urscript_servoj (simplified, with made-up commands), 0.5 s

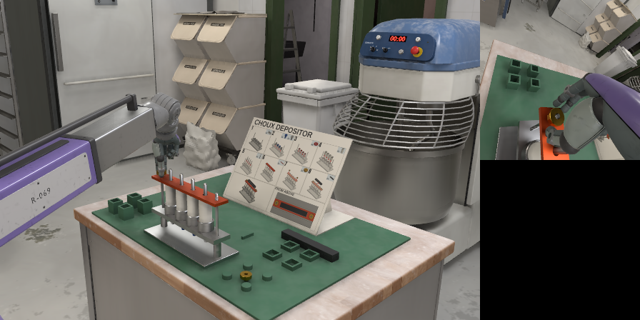R joints -23 97 201 21 -67 -36, 718 369 1098, -1 0 -100, 56 83 -1, 33, tips 15 23 121, 24 71 123, 6 71 122, -8 29 66, -17 31 57. Torso joints 712. Base. Camera -36 -784 1550, 65 70 -30, 74 -68 0
servoj([-0.4069, 1.7007, 0.201, 0.3645, -1.1738, -0.6203])
rq_move(164)
set_thumb([0.015, 0.023, 0.121])
set_index([0.024, 0.071, 0.123])
set_middle([0.006, 0.071, 0.122])
set_ring([-0.008, 0.029, 0.066])
set_little([-0.017, 0.031, 0.057])
set_torso([0.712])
set_base([0.000, 0.000, 0.0000])

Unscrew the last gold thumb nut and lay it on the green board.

servoj([-0.5905, 1.7016, 0.195, -0.4542, -1.2396, 0.8196])
rq_move(159)
set_thumb([0.015, 0.022, 0.121])
set_index([0.024, 0.072, 0.123])
set_middle([0.006, 0.073, 0.123])
set_ring([-0.008, 0.030, 0.075])
set_little([-0.018, 0.032, 0.069])
set_base([0.000, 0.000, -0.0001])
